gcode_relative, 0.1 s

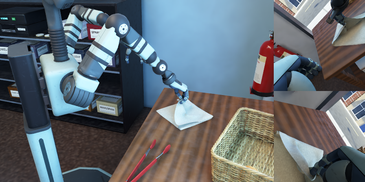R 541 -220 82, 0 0 -100, 86 -50 1, 0, tips 11 53 96, 18 40 103, 2 49 106, -11 42 102. L 435 68 206, 1 -1 -100, -87 50 -1, 62, tips 12 -2 104, 18 -77 106, 4 -76 105, -10 -77 102. Camera -61 -1083 673, 36 81 -46, 91 -42 -4

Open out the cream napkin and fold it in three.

T1 G91 G1 X9.0 Y-10.2 Z0.9 A0.0 B0.1 C2.9 S0.0
T1 M100 (thumb) 0.1 -1.0 0.1
T2 G91 G1 X0.0 Y0.0 Z0.0 A0.0 B0.0 C0.0 S61.9
